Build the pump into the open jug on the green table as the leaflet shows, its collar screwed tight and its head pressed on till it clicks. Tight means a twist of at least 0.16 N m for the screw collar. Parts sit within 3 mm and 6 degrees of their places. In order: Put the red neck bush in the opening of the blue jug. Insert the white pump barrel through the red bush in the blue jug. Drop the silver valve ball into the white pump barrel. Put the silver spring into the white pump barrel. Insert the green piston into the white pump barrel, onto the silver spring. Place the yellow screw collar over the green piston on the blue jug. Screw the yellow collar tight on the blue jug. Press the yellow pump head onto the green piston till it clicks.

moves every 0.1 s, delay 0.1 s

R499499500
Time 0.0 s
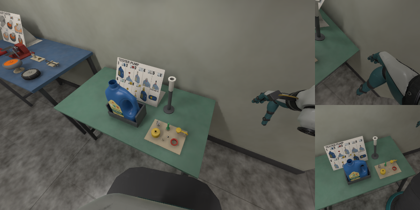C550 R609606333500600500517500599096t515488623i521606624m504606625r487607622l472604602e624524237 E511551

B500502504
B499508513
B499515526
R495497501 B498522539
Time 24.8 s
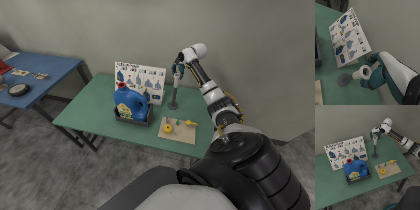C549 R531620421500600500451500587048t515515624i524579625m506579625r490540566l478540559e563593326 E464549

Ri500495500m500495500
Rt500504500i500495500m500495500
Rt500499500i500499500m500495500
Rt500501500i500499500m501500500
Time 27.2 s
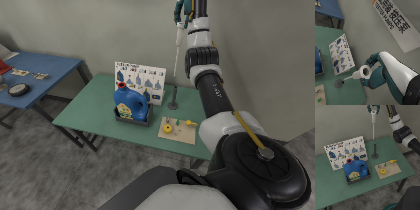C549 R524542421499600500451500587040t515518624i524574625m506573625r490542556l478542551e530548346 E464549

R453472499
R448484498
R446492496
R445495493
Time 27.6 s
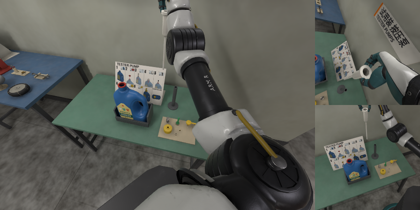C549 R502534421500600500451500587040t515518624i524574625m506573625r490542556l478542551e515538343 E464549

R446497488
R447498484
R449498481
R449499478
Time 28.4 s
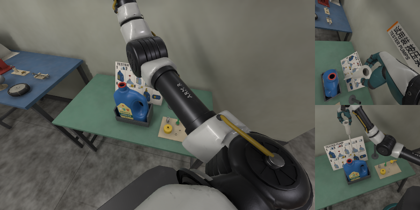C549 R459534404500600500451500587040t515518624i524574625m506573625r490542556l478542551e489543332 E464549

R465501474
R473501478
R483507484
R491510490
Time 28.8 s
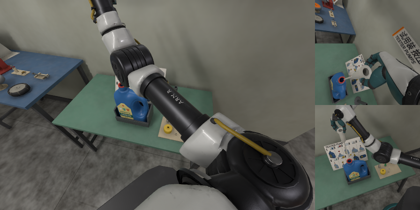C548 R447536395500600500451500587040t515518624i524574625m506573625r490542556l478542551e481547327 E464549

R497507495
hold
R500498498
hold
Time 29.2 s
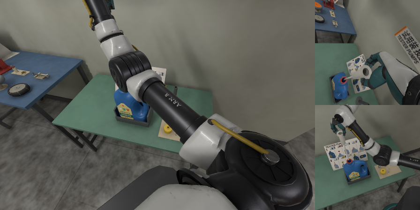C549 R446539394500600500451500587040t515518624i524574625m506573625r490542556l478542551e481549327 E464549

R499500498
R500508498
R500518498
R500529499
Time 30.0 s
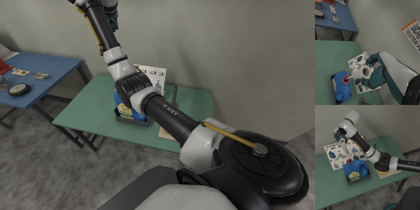C549 R446562394500600500451500587040t515518624i524574625m506573625r490542556l478542551e482570324 E464549

R499549497
R500546497
R500543497
R500535498
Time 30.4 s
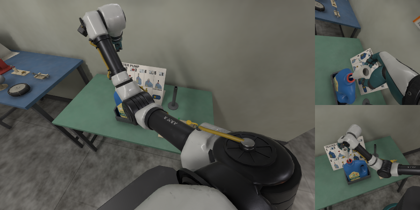C548 R446583394500600500451500587040t515518624i524574625m506573625r490542556l478542551e485585319 E464549

R501528498
R500521499
R500516499
R500514499
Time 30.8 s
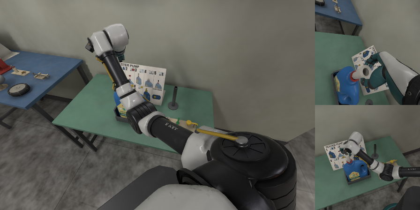C548 R446594394500600500451500587040t515518624i524574625m506573625r490542556l478542551e487592316 E464549

R500516498
R500522499
R501527499
R500529499
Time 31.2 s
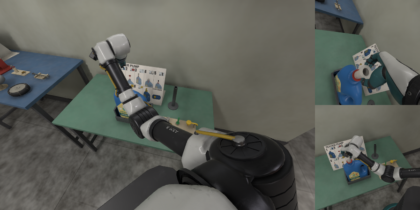C548 R446604394500600500451500587040t515518624i524574625m506573625r490542556l478542551e489597314 E464549

R499526498
R500520498
R500514499
R500510499
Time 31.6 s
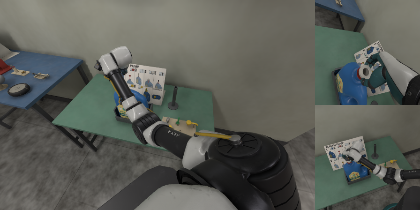C548 R446614394500600500451500587040t515518624i524574625m506573625r490542556l478542551e491601311 E464549

R500506499
R500502499
hold
hold
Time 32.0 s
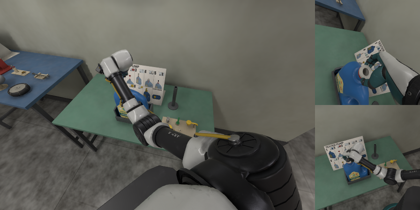C548 R446616395500600500451500587041t515518624i524574626m506573625r490542556l478542551e492602311 E464549

Rt501511499i499495500m500495499
Rt501500500i500499500m500499500
Rt500498500i500502500m500502500
Rt500496500i500504500m500504500
Rt500491500i500511500m500512500r500499502l500499501
Rt500489500i500511500m500513500r501497503l501498505
Rt500493500i500507500m500509500r500498506l500499503
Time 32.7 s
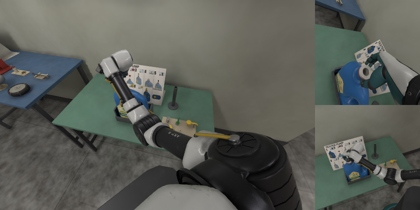C548 R446616395500600500451500587060t515509624i524584626m506584625r490541558l478541553e492602311 E464549

Rt500498500m501503500r500499504l501498505
Rr500500503l501499504
Rr500500502
R500492498r500500502l500500502
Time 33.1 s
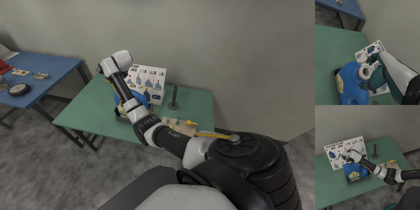C548 R446616395500600500451500587065t515507624i524586626m507587625r490540563l479539558e492602311 E464549

R500482497r500500502
R507475495500502500500r500500502l500500501
R521476490500506500500r500500502
R536486487500509500500
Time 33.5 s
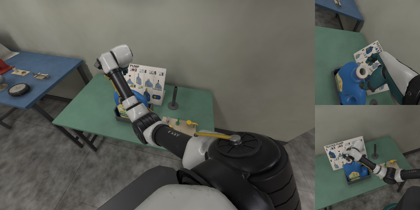C548 R450608393500600500455500589065t515507624i524586626m507587625r490540565l478539559e492602312 E464549

R546500487500511500500
R549514490500512500500
R547525493500513499500
R542531493499512499500
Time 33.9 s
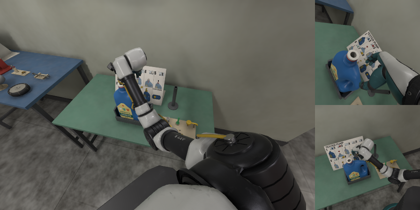C548 R470613389500600501471499596065t515507624i524586626m507587625r490540566l478539559e505612309 E464549

R540534492499512500500
R539534491500511500500
R540534489500511499500
R540532487500510499500
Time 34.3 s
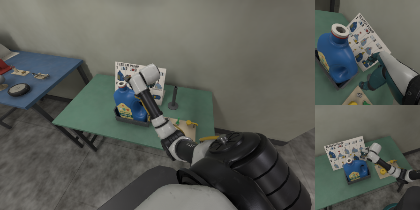C548 R488629386500600500488500599065t515507624i524586626m507587625r490540566l478539559e523622301 E464549

R540531485500509500500
R540530482500508500500
R541530480500507500500
R541528478500506500500
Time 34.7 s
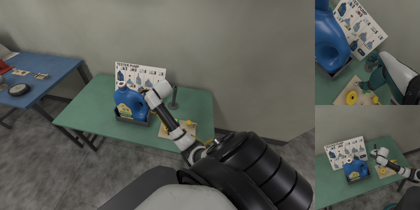C548 R505643379500600500500500600065t515507624i524586626m507587625r490540566l478539559e545626292 E464549

R542527477500505500500
R541525477500504500500
R541525476500504500500
R538525477500503500500
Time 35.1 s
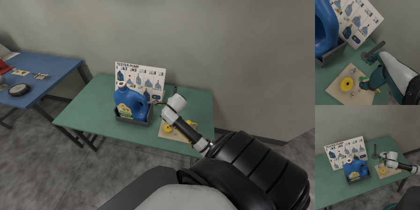C548 R524655370499600500507500600065t515507624i524586626m507587625r490540566l478539559e572620282 E464549

R536524477500502499500
R529523481
R521525486500501500500
R513524491
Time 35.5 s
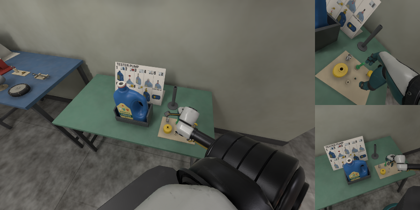C548 R537666362500600500509500600065t515507624i524586626m507587625r490540566l478539559e587611276 E464549

R505520496
R501514499
hold
hold
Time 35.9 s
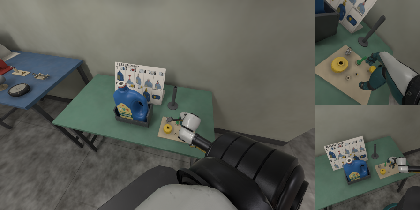C548 R539672361500600500510500600065t515507624i524586626m507587625r490540566l478539559e586613272 E464549

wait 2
R499499500
R499499501
hold
R499499501
hold
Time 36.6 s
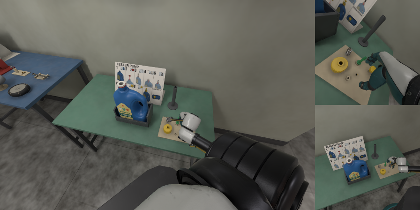C548 R539672361500600500510500600065t515507624i524586626m507587625r490540566l478539559e586613273 E464549

hold
Rt500506500i500495500m500494500
Rt500512500i500489500m500488500
Ri500489500m500488500
Rt500510500i500488500m500488500
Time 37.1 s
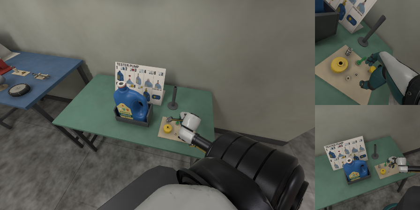C548 R539672361500600500510500600049t515515625i524579626m507578626r490540566l478539559e586613273 E464549

Rt500509500i500494500m500495500
Rt500503500i500494500m500495500
Rt500503500
Rt500502499i500497499m500497499
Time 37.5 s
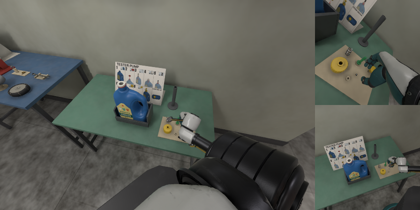C548 R539672361500600500510500600032t515523625i524570626m507570626r490540566l478539559e586613273 E464549

R499500500t501510498i499495499m500495498r500501498l501500499
R498508500t500502500i500501500m500499500r500501500l501500500
R498516501m500501501r500500501
R499520501i500502500l500500501
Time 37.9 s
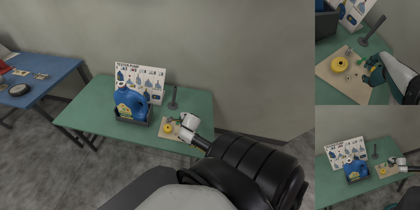C548 R539675361500600500510500600023t515528624i524567625m507566625r490540565l479539559e583615271 E464549

R499519501
R499518501t500499500
R499515501
R499512500
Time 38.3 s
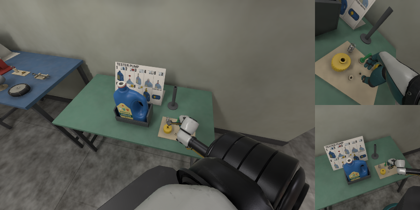C548 R539684362500600500510500600027t515526624i523568625m507568625r490540566l479539560e578619270 E464549

R498511500
R499510501
R499510501
R499510500
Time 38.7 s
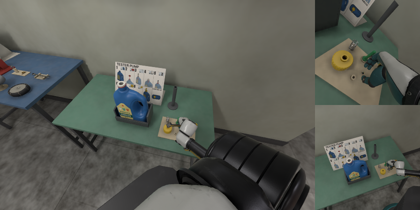C548 R539689362500600500510500600027t515526624i523568625m507568625r490540566l479539560e574621269 E464549

R499509500
hold
R499500500
hold
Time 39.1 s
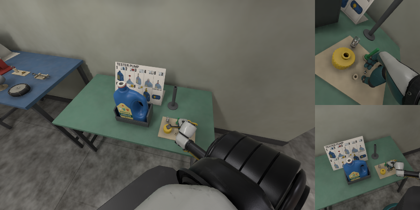C548 R539692362500600500510500600027t515526624i523568625m507568625r490540566l479539560e573622269 E464549

hold
Rt500505500i500496500m500495500
hold
Rt500505500m500494500
Rt500504500i500496500m500494500
Rt500504500m500494500
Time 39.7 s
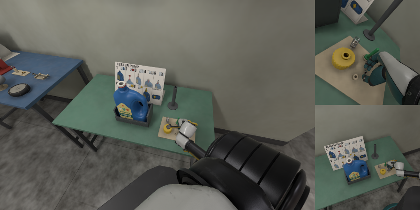C548 R539692362500600500510500600017t515531624i523564625m507562626r490540566l479539560e573622269 E464549

Rt500504500i500496500m500494500
Rt500504500i500496500m500494500
Rt500504500i500496500m500494499
Rt499500500i500496500m500499499
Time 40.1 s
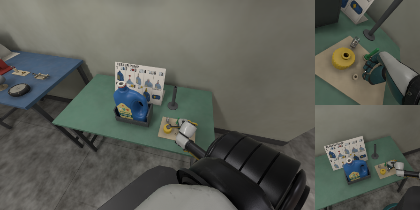C548 R539692362500600500510500600007t515535625i523559625m507555626r490540566l479539560e573622269 E464549

Ri500496500
Ri500496500
Ri500495500
Rt501506498i500499499m500498499r500500499l500500499
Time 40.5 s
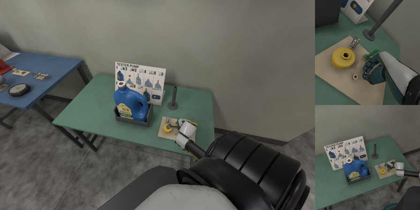C548 R539692362500600500510500600006t515534625i524555626m507555625r490540566l479539560e573622269 E464549

Rt501509498i499499499m499497499r500500497l500500497
hold
Rt500503500i500499500m500499500r500500499l501500500
Rt500497500m501501500r500500502l500500502
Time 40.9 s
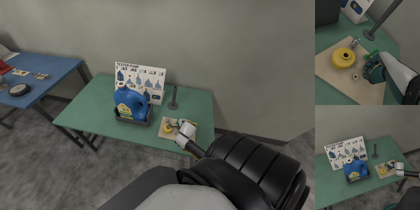C548 R539692362500600500510500600002t515537624i524556626m506553625r490540564l479539557e573622269 E464549

Rt500495500i500501500m501503500
Rt500494500i500503500m500505500
Rt500489500i500514500m500513500
R499499500t500493500m500512501
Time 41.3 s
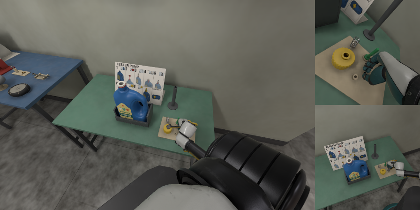C548 R539692362500600500510500600011t515531624i524557626m507557625r490540566l478539559e573622269 E464549

Ri500508500
hold
hold
hold
R499499500
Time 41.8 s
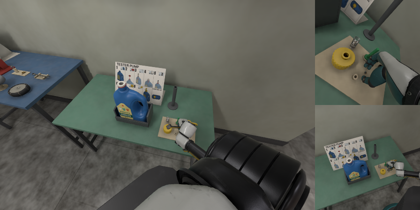C548 R539692362500600500510500600028t515525624i524568626m507568626r490540566l478539559e573622269 E464549

hold
R499500500
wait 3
Rt500505500i500494500m500494500
hold
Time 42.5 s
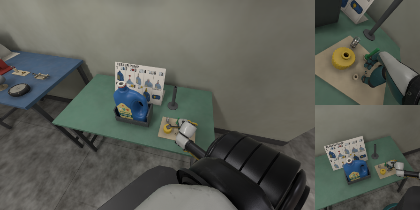C548 R539693362500600500510500600025t515526624i524567626m507567626r490540566l478539559e572622269 E464549

Rt500505500i500494500m500494500
Rt500504500i500493500m500494500
Rt500504500i500494500m500494500
Rt500504500i500493500m500494500
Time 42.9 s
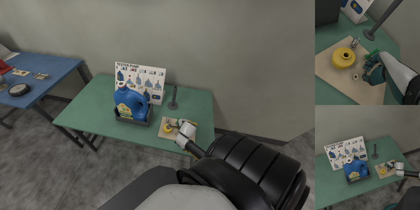C548 R539693362500600500510500600011t515532624i524558626m507558626r490540566l478539559e572622269 E464549

Rt500504500i500493499m500494499
Rt500501500m500498499
Rt500505499i499498499m499498499
Rt501509497i498498499m499496498r500500497l501500497
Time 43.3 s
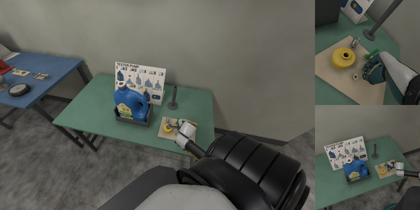C548 R539693362500600500510500600005t515534625i524552625m507556626r490540566l478539559e572622269 E464549

R499498499
Ri499497499m500495498r500500497
Rt500505499r500500497l500500498
Rl500500498
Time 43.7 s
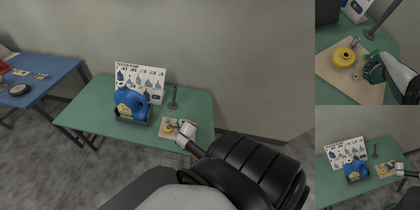C548 R539693362500600500510500600004t515535624i523553625m506555626r490540562l479540556e573622269 E464549

Ri500497499r500501497l500500498
Rt499507498m500496499l500501498
hold
hold
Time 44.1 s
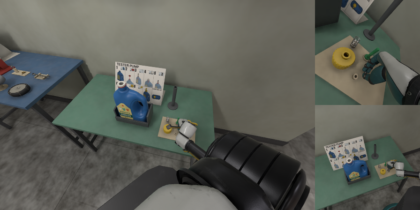C548 R539693362500600500510500600004t515535625i524552625m507555626r490541559l479540554e573622269 E464549

R499495500i499499500r499501499
R499491500
R498487500
R498481500
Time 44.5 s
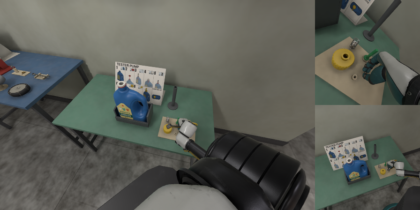C548 R539689362500600500510500600004t515535624i523552625m507556626r490541559l478541553e574621269 E464549

R497467500
R495455501
R484452505i500498499m499495497r500501499l500500499
R473454509499499499500t500508498m499494497
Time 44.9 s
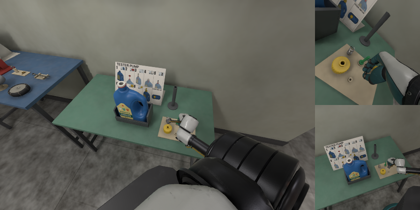C548 R536673363500600501510499600003t515535624i523552625m507555626r490542558l478541553e580616273 E464549

R465457513499498499500t500509497i500498499r500501498l500501499
R461461514499497500500l500501499
R459463515500497500500
R459463515500496500500
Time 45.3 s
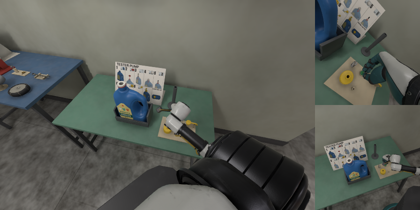C548 R522658368500600500507500600002t515536624i524552625m506555626r490543557l478542552e571621278 E464549

R459462515500495500500
R459463515500494500500
R459463514500494500500
R461462513500493500500
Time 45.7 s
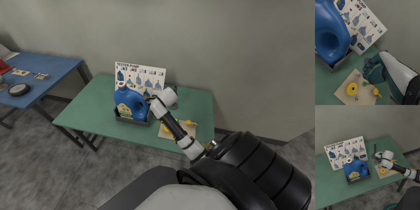C548 R503640375500600500498500600002t515536624i524552625m506555626r490543557l478542552e542627289 E464549

R460461513500492500500
R460461512500491500500
R461460513500490500500
R462461514500489500500
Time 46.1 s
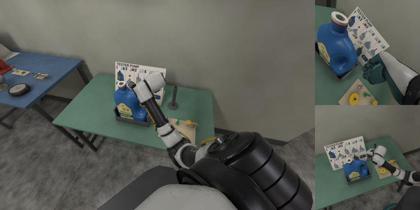C548 R486624380500600499484501599002t515536624i524552625m506555626r490543557l478542552e519622300 E464549

R460463515501488500500
R457466516501488500500
R455471516500488500500
R454476515500488501500t499507498m500493497r500501499l501500499
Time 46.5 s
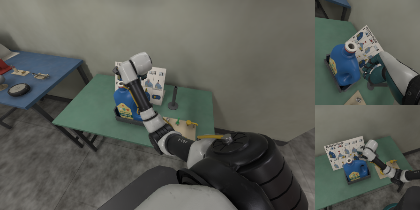C548 R468610388501600499467501594002t515536624i524552625m506555626r490543557l478542552e502610309 E464549

R457485513501489501500
R461492511501491500500
R469500509501493500500
R476505508501495501500
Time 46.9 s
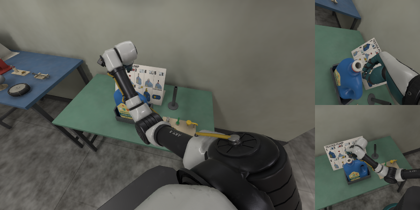C548 R452606393501600500455501589002t515536624i524551625m507555626r490543556l478542551e493602312 E464549

R486512505500497501500
R493514501
R498510499
hold
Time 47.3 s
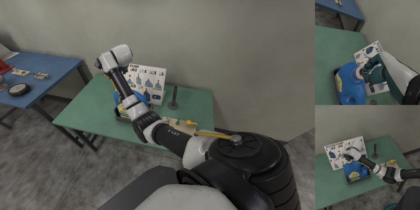C548 R447612395500600499451501587002t515536624i524551625m507555626r490543556l478542551e491600312 E464549

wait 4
R500498498
hold
hold
R498498498
R495498497
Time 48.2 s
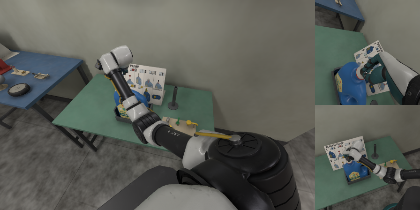C548 R447612395500600500451500587002t515536624i524551625m507555626r490543556l478542551e491601312 E464549

hold
hold
hold
R500498499t499504499i500499500m500496498
